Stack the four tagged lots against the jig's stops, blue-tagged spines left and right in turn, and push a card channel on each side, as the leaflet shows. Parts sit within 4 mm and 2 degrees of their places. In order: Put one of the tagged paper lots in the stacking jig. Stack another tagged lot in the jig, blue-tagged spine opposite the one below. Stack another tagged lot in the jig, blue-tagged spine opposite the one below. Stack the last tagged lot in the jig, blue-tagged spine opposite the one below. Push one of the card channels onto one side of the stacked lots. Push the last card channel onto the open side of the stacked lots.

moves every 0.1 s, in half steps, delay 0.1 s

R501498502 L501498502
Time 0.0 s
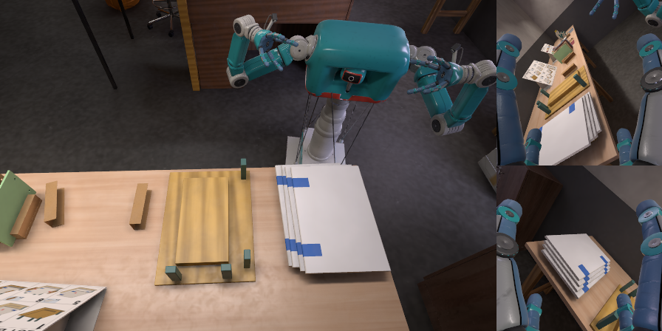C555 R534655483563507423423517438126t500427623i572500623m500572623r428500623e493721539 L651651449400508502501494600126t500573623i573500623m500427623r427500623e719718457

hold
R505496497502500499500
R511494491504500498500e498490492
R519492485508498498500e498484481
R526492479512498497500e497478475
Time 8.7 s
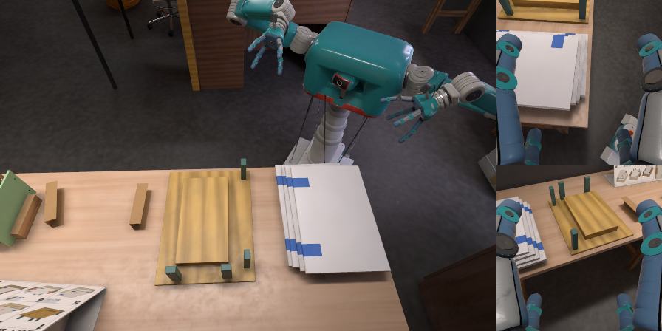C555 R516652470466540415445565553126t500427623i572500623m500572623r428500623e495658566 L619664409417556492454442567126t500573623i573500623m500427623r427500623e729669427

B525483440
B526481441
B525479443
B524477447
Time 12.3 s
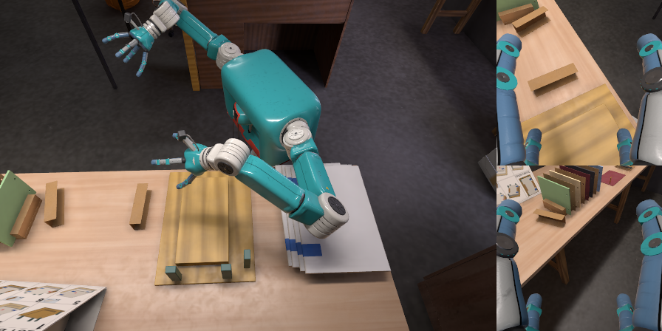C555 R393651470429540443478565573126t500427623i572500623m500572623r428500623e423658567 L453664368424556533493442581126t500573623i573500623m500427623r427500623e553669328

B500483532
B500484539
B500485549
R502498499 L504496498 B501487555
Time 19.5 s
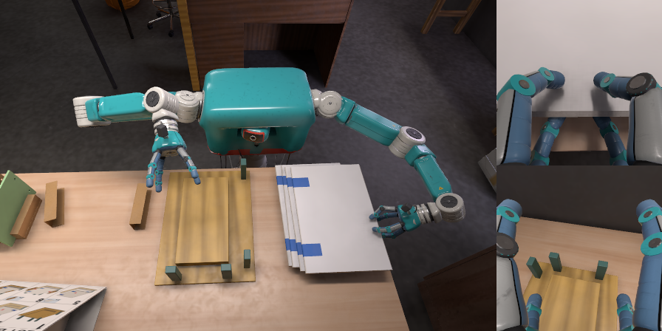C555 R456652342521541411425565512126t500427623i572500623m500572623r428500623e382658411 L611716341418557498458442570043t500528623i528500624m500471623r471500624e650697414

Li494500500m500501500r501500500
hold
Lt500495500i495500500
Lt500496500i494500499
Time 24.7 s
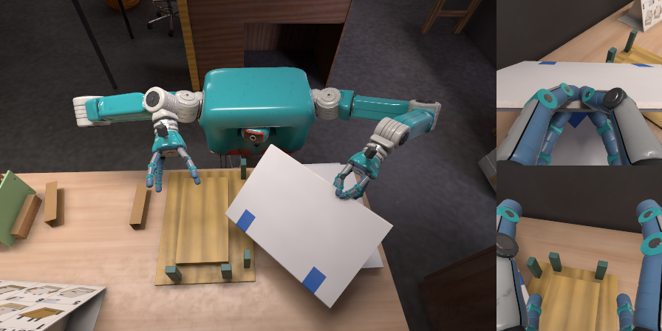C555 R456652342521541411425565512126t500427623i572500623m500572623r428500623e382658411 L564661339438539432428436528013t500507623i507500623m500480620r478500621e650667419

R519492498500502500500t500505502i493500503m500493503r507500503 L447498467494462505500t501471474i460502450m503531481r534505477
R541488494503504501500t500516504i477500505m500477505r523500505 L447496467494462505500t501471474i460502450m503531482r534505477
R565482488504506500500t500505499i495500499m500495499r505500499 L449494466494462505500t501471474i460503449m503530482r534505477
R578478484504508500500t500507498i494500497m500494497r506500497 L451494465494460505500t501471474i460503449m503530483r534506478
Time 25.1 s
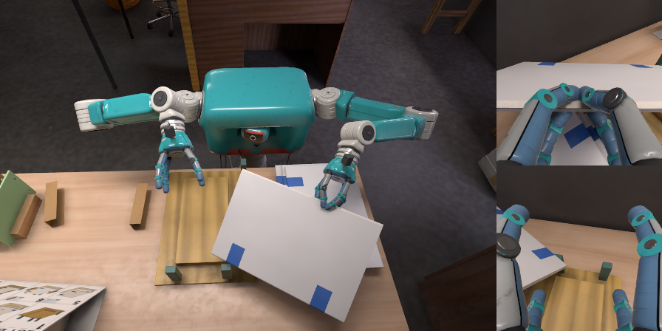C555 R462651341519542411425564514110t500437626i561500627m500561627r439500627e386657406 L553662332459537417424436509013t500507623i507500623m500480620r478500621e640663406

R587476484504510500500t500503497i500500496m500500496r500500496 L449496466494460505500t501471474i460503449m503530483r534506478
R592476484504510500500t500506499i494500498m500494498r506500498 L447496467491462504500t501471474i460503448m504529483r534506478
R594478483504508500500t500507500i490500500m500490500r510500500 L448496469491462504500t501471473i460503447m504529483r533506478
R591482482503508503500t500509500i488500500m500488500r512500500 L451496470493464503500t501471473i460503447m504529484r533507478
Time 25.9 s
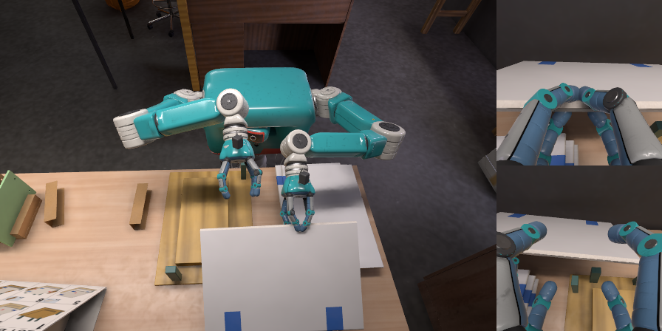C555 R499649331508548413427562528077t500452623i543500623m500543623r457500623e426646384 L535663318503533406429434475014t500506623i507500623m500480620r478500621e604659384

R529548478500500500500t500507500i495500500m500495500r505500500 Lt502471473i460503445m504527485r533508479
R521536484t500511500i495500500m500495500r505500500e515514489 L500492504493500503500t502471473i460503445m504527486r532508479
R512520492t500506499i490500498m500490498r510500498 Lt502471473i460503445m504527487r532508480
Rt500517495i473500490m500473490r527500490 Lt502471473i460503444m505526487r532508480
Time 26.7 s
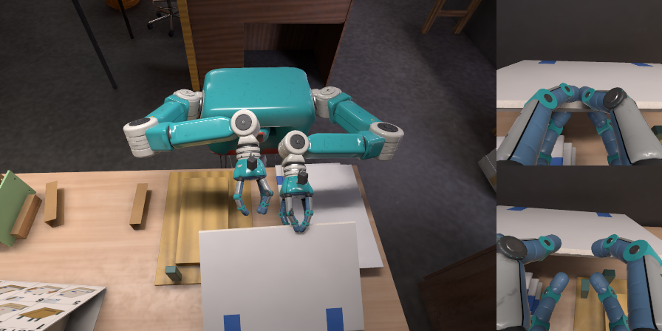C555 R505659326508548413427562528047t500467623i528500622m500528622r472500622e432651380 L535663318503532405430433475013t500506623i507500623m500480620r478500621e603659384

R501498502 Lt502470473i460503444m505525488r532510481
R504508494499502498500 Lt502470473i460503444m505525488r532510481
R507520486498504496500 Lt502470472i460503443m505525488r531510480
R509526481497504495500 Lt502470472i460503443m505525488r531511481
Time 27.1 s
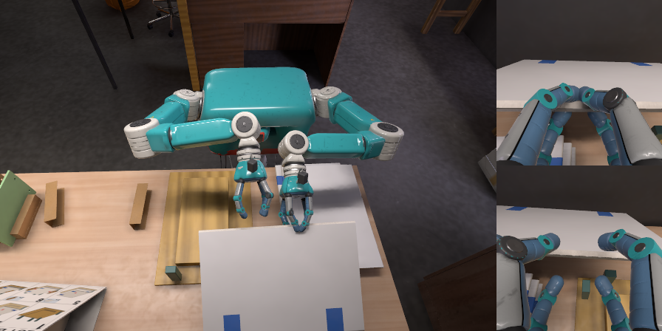C555 R505661324507548413427563529053t500467623i533500623m500533623r467500623e432651379 L535663318503531405430433475013t500506623i507500623m500480620r478500621e603659384

R508526479497504493500 Lt502470472i460503444m505524489r531511481
R508522479496504495500 Lt502470472i460503443m506524489r531511481
R507518477 Lt502470472i460503443m506524489r531511481
R504514474 Lt502470471i460503443m506524489r531511481
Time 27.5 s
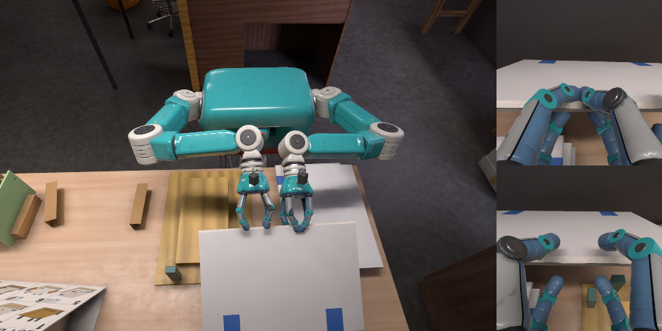C555 R507667319506546411431566529053t500467623i533500623m500533623r467500623e434655377 L535663318503531405430433475013t500506623i507500623m500480620r478500621e603659384

R502510475 Lt502470471i460503443m506524489r531511481
R500506487 Lt502470471i460503443m506524489r531511481
R501500497 Lt502470471i460503443m506523489r531511481
Lt502470471i460503443m506523489r531511481
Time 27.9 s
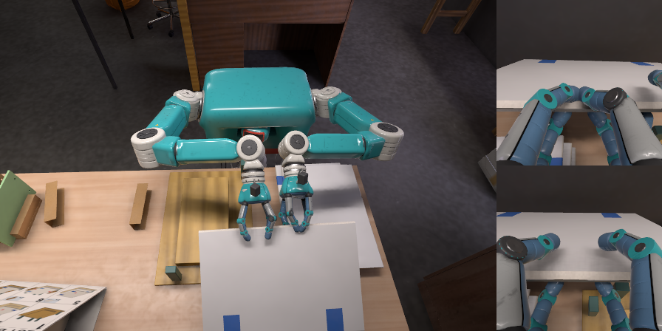C555 R508669314506546411431566529053t500467623i533500623m500533623r467500623e435658376 L535663318503531405430433475013t500506623i507500623m500480620r478500621e603659384

Rt500504500i495500500m500495500r505500500 Lt502470471i460503443m506523489r531511481
Rt500505500 Lt502470471i460503443m506523490r530511482
Rt500505500i494500500m500494500r506500500 Lt502470471i460503443m506523490r530511482
Rt500505500i494500500m500494500r506500500 Lt502470471i460503443m507523490r530511482
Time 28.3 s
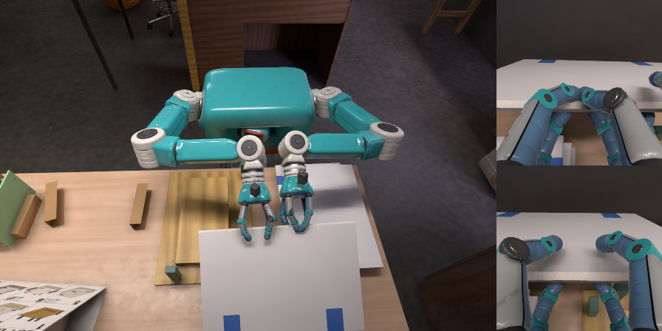C555 R508669314506546411431566529046t500470623i530500623m500530623r470500623e435658376 L535663318503531405430433475013t500506623i507500623m500480620r478500621e603659384

Rt500505500i494500500m500494500r506500500 Lt502470471i460503443m507523490r530511482
Rt500505500i494500500m500494500r506500500 Lt502470471i460503443m507523490r530511482
Rt500505500i494500500m500494500r506500500 Lt502470471i460503443m507523490r530511482
Rt500505500i494500500m500494500r506500500 Lt502470471i460503443m506523490r530511482
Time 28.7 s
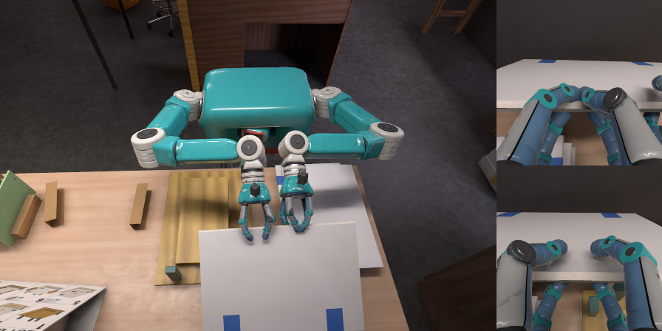C555 R508669314506546411431566529034t500476623i523500623m500523623r477500623e435658376 L535663318503531405430433475013t500506623i506500623m500480620r478500621e603659384

Rt500505500i494500500m500494500r506500500 Lt503470471i460503443m506523490r530511482
Rt500505500i494500500m500494500r506500500 Lt503470471i460503443m506523490r530511482
Rt500505500i494500500m500494500r506500500 Lt503470470i460503443m506523490r530511482
Rt500505500i494500500m500494500r506500500 Lt503470470i460503443m506523490r530511482
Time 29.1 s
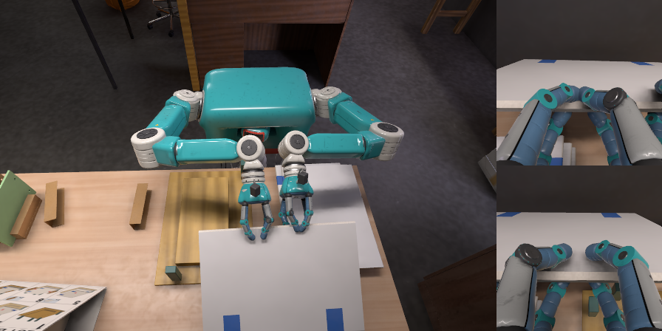C555 R508669314506546411431566529022t500482623i517500624m500517624r483500624e435658376 L535663318503531405430433475013t500506623i506500623m500479620r478500621e603659384

Rt500505500m500499499r501500499 Lt503470470i460503443m506523490r530511482
Rt500506497i490500495m500490495r510500495 Lt503470471i460503443m506523490r530511482
Rt500517489i473500481m500472481r528500481 Lt503470471i460503443m506523490r530511482
Rt500527479i462500465m500460465r540500465 Lt503470471i460503443m506523490r530511482
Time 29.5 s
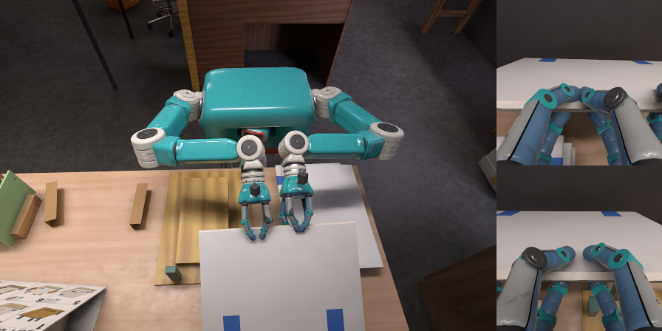C555 R508669314506546411431566529016t500486623i514500624m500515624r485500624e435658376 L535663318503531405430433475013t500506622i506500623m500479620r478500621e603659384

Rt500529477i460500460m500459460r541500460 Lt503470471i460503444m506523490r530511483
Rt500525480i462500465m500461464r539500464 Lt503470471i460503444m506523490r530511482
Rt500519487i468500475m500466474r534500474 Lt503470471i460503444m506523489r530511482
Rt500518488i469500476m500467475r533500475 Lt503470471i460503444m506523489r530511482
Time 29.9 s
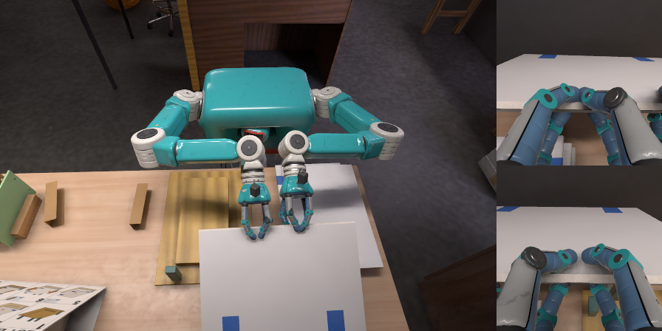C555 R507669314506546411431566530012t500488621i512500623m500514623r486500623e435658376 L535663318503531405430433476013t500506622i506500622m500480621r478500621e603659384

R500496504499500498500 Lt503470471i460503444m506523489r530511482
Lt503470471i460503444m506523489r530511482
Rt500520487i467501474m500465473r534501473 Lt503470471i460503444m506523489r530511482
Rt500523484i464501469m500463468r537501468 Lt503470471i460503444m506523489r530511482
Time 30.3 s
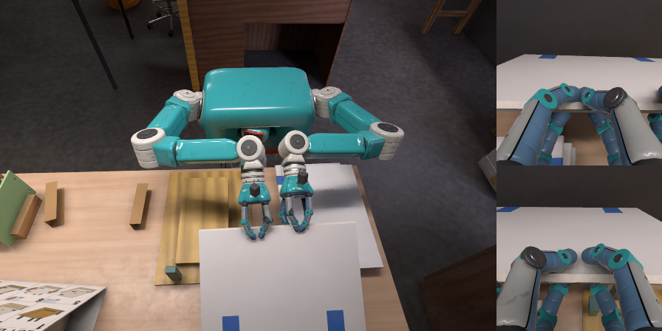C555 R507669314506546411431566530013t500488621i513500623m500514623r486500623e435658376 L535663318503531405430433476013t500506622i506500622m500480621r478500621e603659384

Rt500525481i462501464m500460463r540501463 Lt503470471i460503444m506523489r530511482
Rt500526479i461501461m500459460r541501460 Lt503470471i460503444m506523489r530511482
R501494506i461501461r541501460 Lt503470471i460503444m506523489r530511482
Ri461501462r541501460 Lt503470471i460503444m506523489r530511482
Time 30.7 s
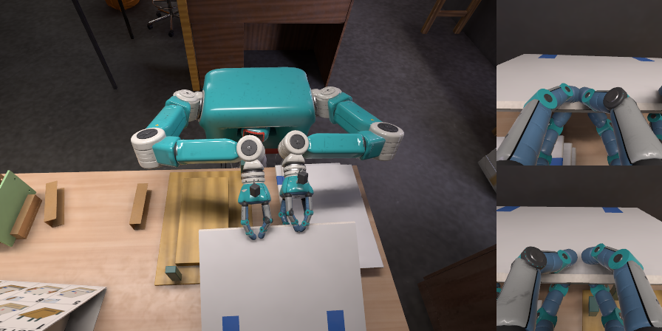C555 R507669314506546411431566530012t500488621i512500623m500514623r486500623e435658376 L535663318503531405430433476013t500506622i506500622m500480621r478500621e603659384

Lt503470471i460503444m506523489r530511482
Lt503470471i460503444m506523489r530511482
Lt503470471i460503445m506523490r530511483
L500496500500500500500t502482488i472502477m503512496r517505493
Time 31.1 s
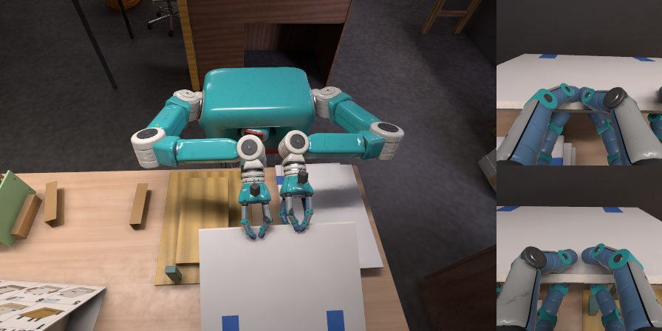C555 R507669314506546412431566530012t500488621i512500623m500514623r486500623e435658376 L535663318503531405430433476013t500506622i506500622m500480621r478500621e603659384

Lt500500499i499500500m500501500r501500500
L499496503t500502500i501500500m500499500r499500500
Rt500526480i461501461m499459461r541501460 Lt500502499i502500499m500497499r497500500
Ri461501462r541501461 Lt500503500i503500499m500496500r496500500
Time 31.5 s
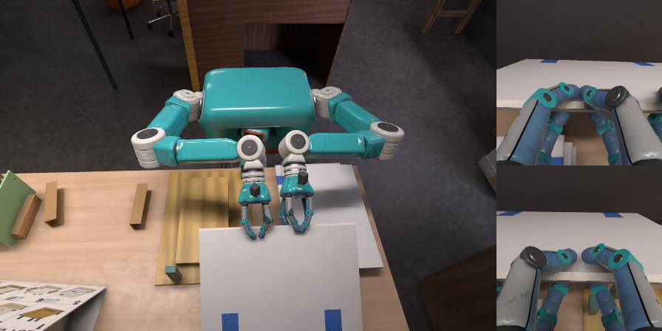C555 R508669314506547412431566531013t500487621i513500623m500514623r486500623e435658376 L535663318503532405430433475017t500509623i509500624m500478622r476500622e603659384

Ri461501462m499459461r541501461 Lt500512500i512500499m500491501r491500501
Ri461501462m499459461r541501461 Lt500523500i524500499m500480501r480500501
Ri461501461m499459461r541501460 Lt500521500i523500500m500476500r476500500
Ri461501461m499459461r541501460 Li516500501m500484501r485500501
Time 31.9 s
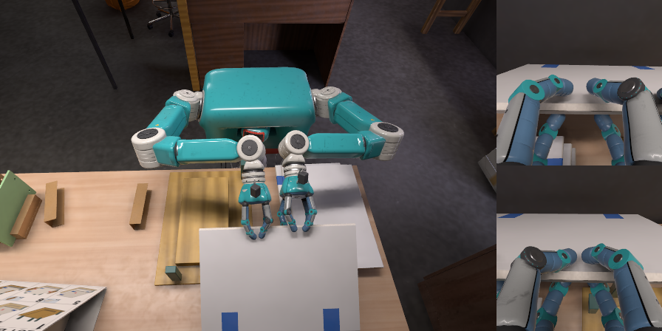C555 R508670315506548412430565531013t500487622i513500623m500514623r486500623e435658376 L535663318503531405430433476044t500524623i522500622m500466622r464500623e603659384

Ri461502461m499459461r541502460 Lm500496501r497500501
R499492503i461502461m499459461r541502460 L500494515t500502501m500505501r506500501
Ri461502461m499459461r541502460 L499486536i501500500m500509500r508500500
Ri461502461m499459461r541502460 L503480554502502499500m500509500r508500500e513478514
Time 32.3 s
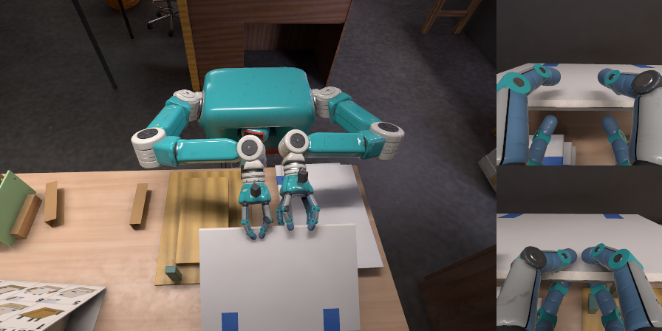C555 R508670314506548412430565531013t500487622i513500623m500514623r486500623e435658376 L535662320503531405430433476062t500533623i533500623m500458623r457500623e603659384

Ri461502461m499459461r541502460 L511480563504508498500m500508500r508500500
R488490503491498500500i461502461m499459461r541502460 L530486555505516496500r507500500
R468486502485492500500i461502461m499459461r541502460 L545496535509528496500
R440486503480484500500i461502461m499459461r541502460 L551506520513534494500r502500500
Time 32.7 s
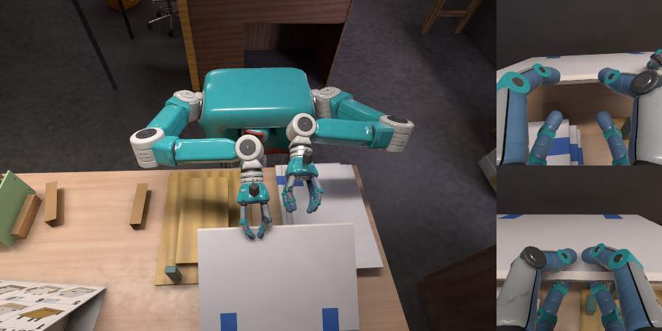C555 R506669314507546411429565528013t500487622i513500623m500514623r486500623e434658376 L539660331495534406427435480054t500533624i533500623m500466623r465500623e610655388

R415484506478478499500i461502461m499459461r541502460 L552508518513534494500
R398480514479474498500i460502461m499459461r541502460e364518549 L552506518513534494500
R393480521484470499500i460502461m499459461r541502460e361514571 L552506518511536495500
R395484526490468498500i460502461m499459461r541502460 L554506517511536495500
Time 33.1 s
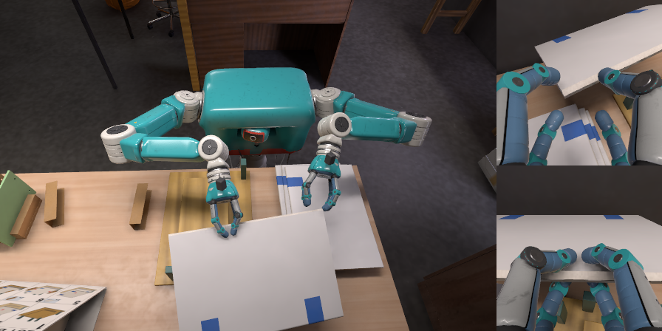C555 R487666315522535409426566508013t500487622i513500623m500514623r486500623e411661382 L550662334473544414421440494053t500533624i533500623m500467623r467500623e629660397

R394486529495466498500i460502461m499459461r541502460 L554508517513534494500
R402486530497464497500i460502461m499459461r541502460 L553506515513534494500
R413488531496462495500i460502461m499459461r541502460 L553506515511536495500
R431490532497462493500i460502461m499460461r541502460 L555508514511536495500
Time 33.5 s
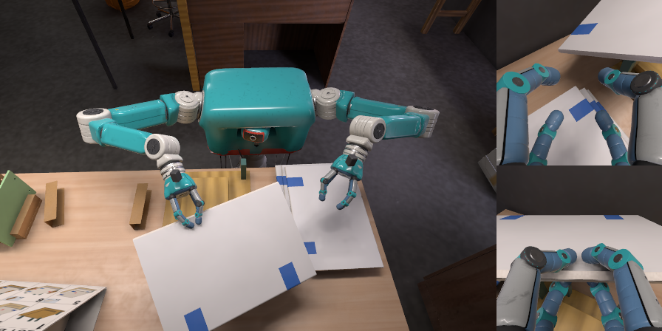C555 R466665321545534417426566487013t500487622i513500623m500514623r486500623e386664402 L561665338454553428419443510053t500533624i533500623m500467623r467500623e642664408

R447492529496464491500i460502461m499460461r541502460 L555510514510534493500
R457494526494464492500i460502461m499460461r541502460 L559514517510536493500
R463494526494462492500i460502461m499460461r541502460e475530536 L564522519509536496500
R468494526495462489500i460502461m499460461r541502459e481534522 L570532523506538499500
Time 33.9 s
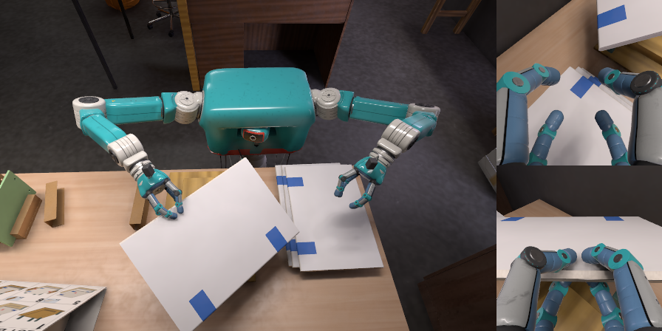C555 R455665328566532432434567467013t500487622i513500623m500514623r486500623e376666417 L573669341440560447421445527053t500533624i533500623m500467623r467500623e649668416

R471494527497462488500i460502461m499460461r541502459e484538514 L576542527504538500500
R471492529495462489500t500526480i460502461m499460461r541502459e491532504 L581552529503536501500t500497499i497500499m500503499r504500499
R471494529495462489500i460502461m499460461r541502459e493534499 L584558530501534502500t500492497i490500497m500510497r510500497
R471494529497462488500i460502461m499460461r541502459e497530493 L584560530499532503500t500497499i496500499m500504499r504500499
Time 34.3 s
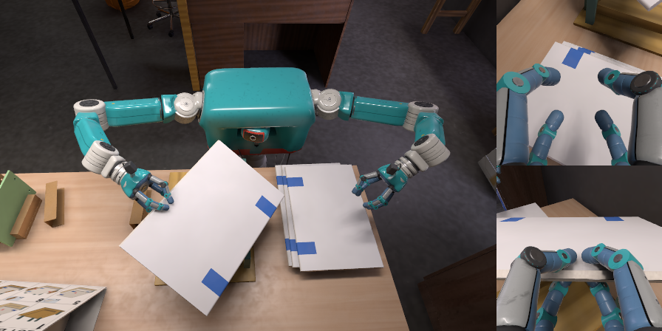C555 R449666334583528452448568449013t500487622i513500623m500513623r486500623e373672421 L590680347428561466431443545050t500532623i532500623m500468623r468500623e654675425

R471496527498462490500i460502461m499460461r541502459e500534485 L581560529497532503500t500493499i491500498m500509498r509500498
R471496527498460490500i460502461m499460461r541502459e503532479 L581562529497532503500t500501501i501500501m500499501r499500501
R471500527499460489500i460502461m499460461r541502459 L581562529499532503500t500493498i490500497m500510497r510500497
R470508525499462489500i460502461m499460461r541502459 L572566528499528503500t500502501i503500502m500497502r497500502
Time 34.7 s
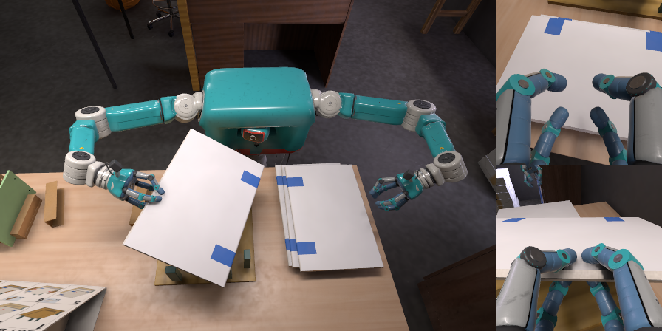C555 R442666340594525477466568435013t500487622i513500623m500513623r486500623e373678418 L607694353421558484445443561038t500527622i526500622m500475622r475500622e658680431

R468524521501462488500i460502461m499460461r541502459 L557572524499524503500
R471534518502466490500i460502461m499460461r541502459 L534570517498518501500e502526499
R475534514502472490500i460502461m499460461r541502459 L508564507e501518497
R484522509503480492500i460502461m499460461r541502460 L494542505r499500500
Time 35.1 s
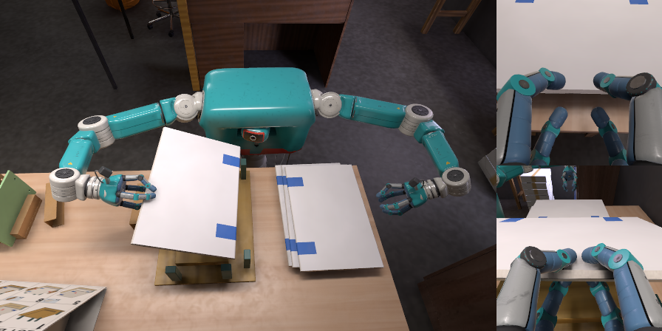C555 R436673345598522500485568428013t500487622i513500623m500513623r486500623e375684413 L618709357418557496456442569041t500528623i527500623m500473623r473500623e658687432

Ri460502461m499460461r541502459 L493516503
R500496504t499526481i460502461m499460461r541502459 L499500503
Ri460502461m499460461r541502459
R501494502503500492500i460502461m499460461r541502459
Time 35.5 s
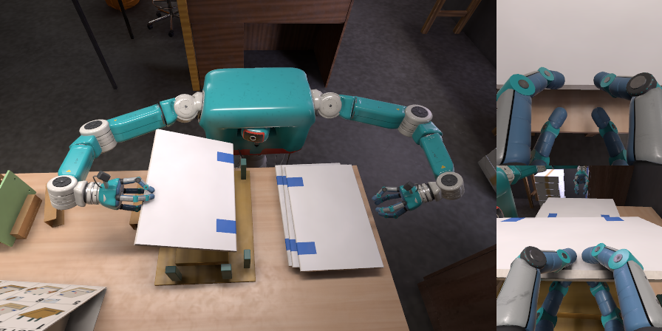C555 R434675346598521507490569428013t500487622i513500623m500513623r486500623e376686410 L617713357418557496456442569042t500528623i528500623m500472623r472500623e659688432

Ri460502461m499460461r541502459
R501494502503500492500i460502460m499460461r541502459
Ri460502461m499460461r541502459
Ri460502460m499460461r541502459
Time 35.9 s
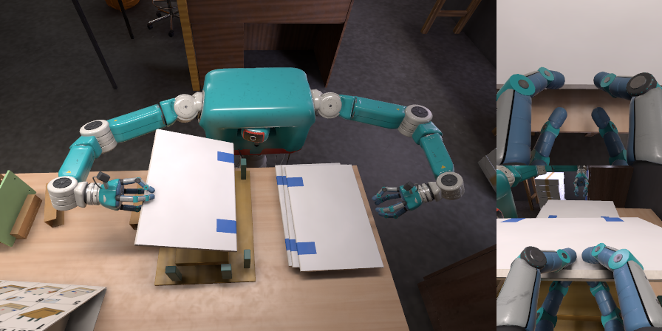C555 R434675345598519507491569428013t500487622i513500623m500513623r486500623e376687410 L617713357418557496456442569042t500528623i528500623m500472623r472500623e659688432

Ri460502461m499460461r541502459
R499496503504500494500i460502460m499460461r541502459
R501516502i460502461m499460461r541502459
R500540500505500496500i460502461m499460461r541502459
R501562497505500496500i460502461m499460461r541502459
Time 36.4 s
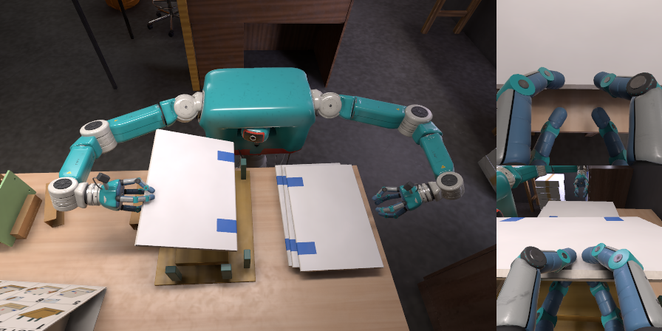C555 R434677345598518507492570429013t500487622i513500623m500513623r486500623e376688411 L617713357418557496456442569042t500528623i528500623m500472623r472500623e659688432

R501574497i460502461m499460461r541502459
R502580499505500496500i460502461m499460461r541502459e497530508
R502580499505502496500i460502461m499460461r541502459e498528505
R502576499504502498500i460502461m499460462r541502459e500530504
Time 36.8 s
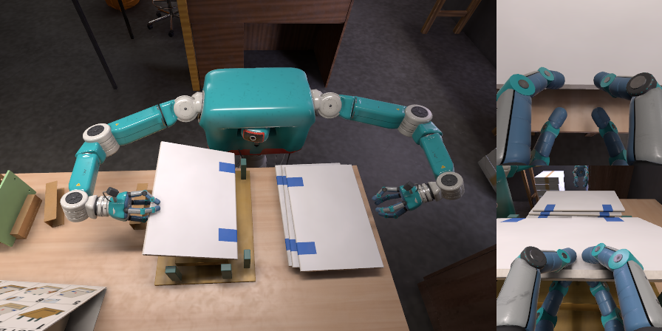C555 R434694345598519507492571430013t500487622i513500623m500513623r486500623e375694412 L617713357418557496456442569042t500528623i528500623m500472623r472500623e659688432

R502574499503502503500i460502461m499460462r541502459e502526499
R502564499504502509500i460502461m499460462r541502459e502516499
R502554499503502516500i460502461m499460462r541502459e502508499
R502546499503502521500i460503460m499460461r541502458e501502502
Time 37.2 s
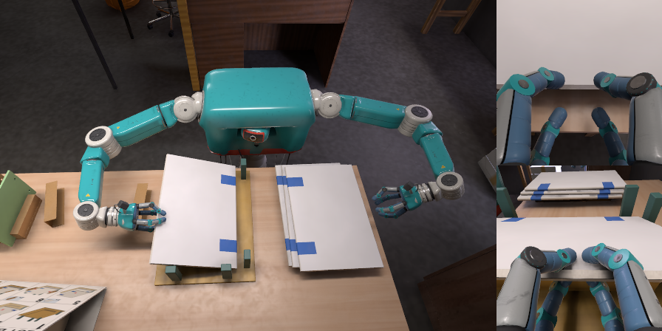C555 R435711344597524506487571431012t500487622i513500623m500513623r486500623e375698413 L617713357418557496456442569042t500528623i528500623m500472623r472500623e659688432

R502540499502502523500t499524482i460503460m499460461r541502458e501496497
R502536499503500525500t499523483i460503460m498460461r541503458e502492495
R502530499503500525500t499522484i460503461m498459460r542503458e502488495
R505522496504498522500t499521485i460503462m498458459r543503457e506490489
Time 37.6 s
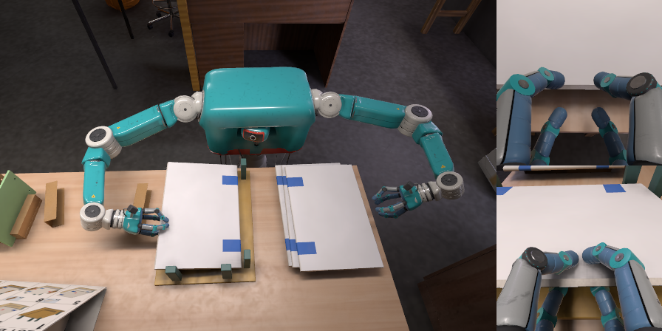C555 R435720343593538504476567430011t500490620i514500622m500515624r485500624e375698412 L617713358418557496456443569042t500528623i528500623m500472623r472500623e659688432

R506512493504498518500t499519487i461503466m498459461r542503459e509492481
R507512492503500521500t499515491i465504472m498462466r540504464e506490489
R510514493499502531500t500511494i473502483m498469478r532502477e503482492
R511516495500502538500t500504498i490501496m499488494r513502494
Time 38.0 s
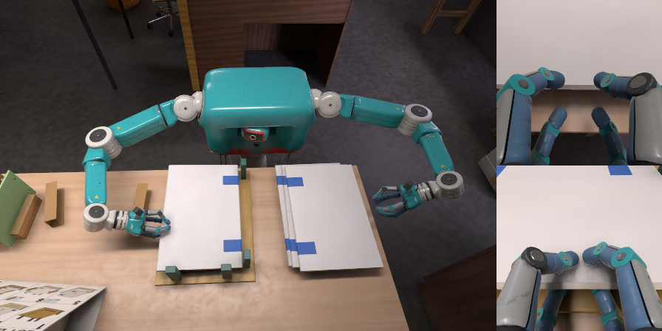C555 R436724343588546505471564429012t500490620i514500621m500516625r483500625e376697411 L617713358418557496456443569042t500528623i528500623m500472623r472500623e659688432

R513520494500502542500t500499501i501500501m500500499r499500500
R514524496499502545500t500497501i502500501m500501499r499500499
R514520498499502545500t500498501m500496498r504500498 L501498497
R517522499499502540500t500497501i503500502m500495498r505500498
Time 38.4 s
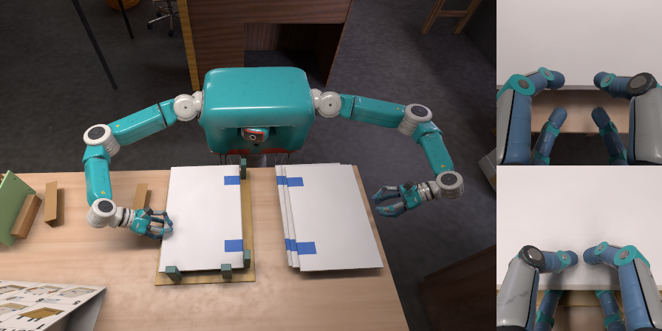C555 R436726343577564504458555428023t500488619i515500620m500525626r474500627e376693410 L616713358418557496456443569042t500528623i528500623m500472623r472500623e659688432

R514526498499500531500t500490503i509500503m500500497r500500497
R499528498501500522500t500476505i521500504m500506495r494500495
R481528498t500467506i530500505m500509494r490500494
R464526499t500464505i532500504m500509495r490500495
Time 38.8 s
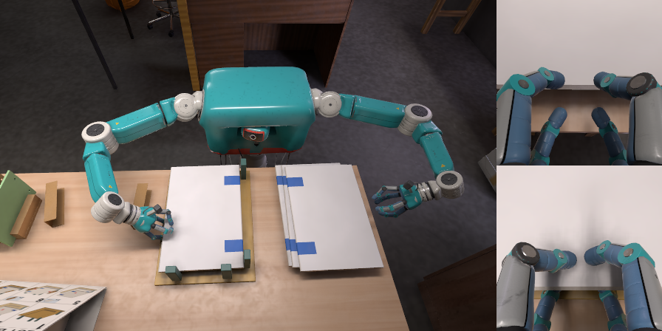C555 R437726343565576502449546427032t500485617i518500618m500531625r470500625e377689409 L617713358418557496456443569042t500528623i528500623m500472623r472500623e659688432

R458520500t500488501i525500504m500504499r496500499
R474502516t500501501i517500501m500503502r497500502
R492484539502502504500t500504500i499500500m500498501r503500501
R498476554t500516498i474500497m500482496r519500496
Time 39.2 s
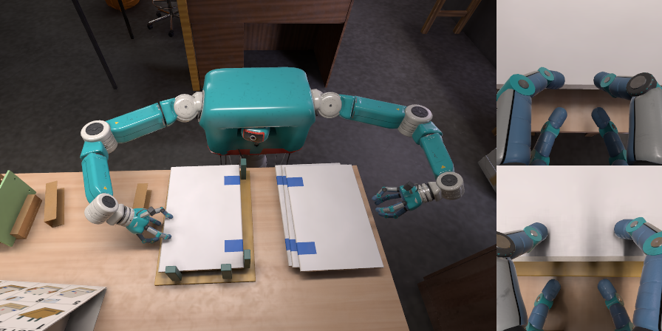C555 R430729344563578502447545428070t500454623i552500623m500537622r462500622e375689412 L617714357418557496456442569042t500528623i528500623m500472623r472500623e659688432

R499472555t500518496i464500494m500474492r526500492
R502470556500502500500t500512498i475500496m500484496r516500496
R504472551t500496501i500500501m500507503r493500503
R517480532t500486503i518500504m500524506r476500506
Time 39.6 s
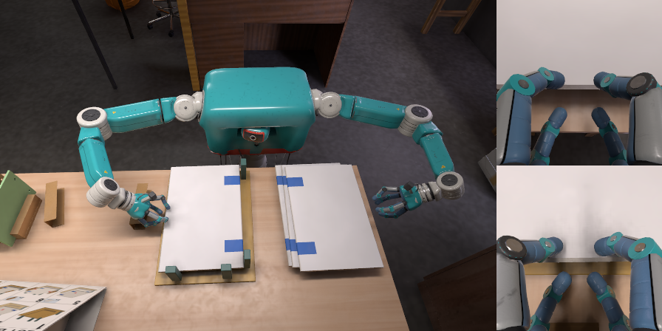C555 R430724355562578502446544428032t500472620i524500619m500518617r482500617e371682422 L617713357418557496456442569042t500528623i528500623m500472623r472500623e659688432

R530490508t500486502i519500504m500524505r476500505
R529494496
R520496495
R513496499
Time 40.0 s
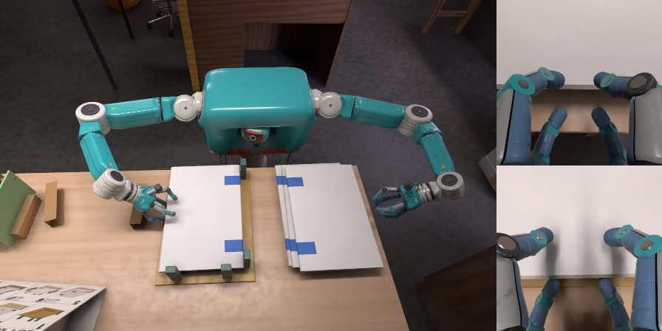C555 R434722358562578501446544429069t500458623i541500623m500540623r459500623e371680423 L617713357418557496456442569042t500528623i528500623m500472623r472500623e659688432

R504496500
R489494501500498500500
R476486500m500499500
R471468500500498500500
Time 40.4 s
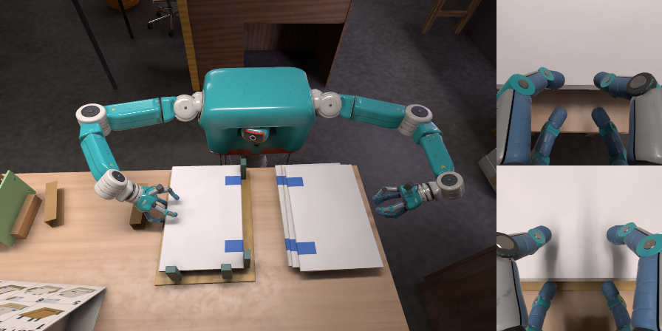C555 R435721358562579502446544428073t500457623i543500623m500544623r456500623e371680422 L617713357418557496456442569042t500528623i528500623m500472623r472500623e659688432

R477452502
R485446500499500498500
R488446497498504496500
R489436490497512488500
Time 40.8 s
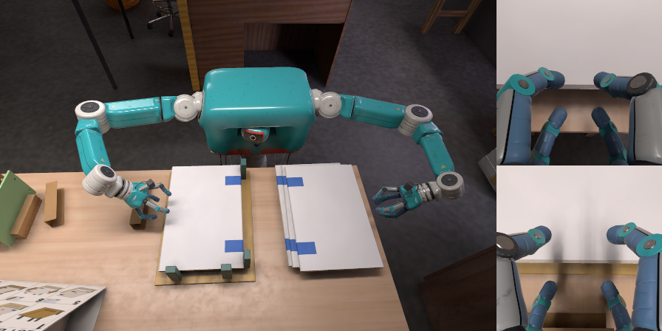C555 R430713358562578502447544428073t500457623i543500623m500543623r456500623e371678424 L617713358418557496456442569042t500528623i528500623m500472623r472500623e659688432

R490426483496520482500
R493418479496522478500e499478518
R493414479495524476500e501474517
R493414479494524477500
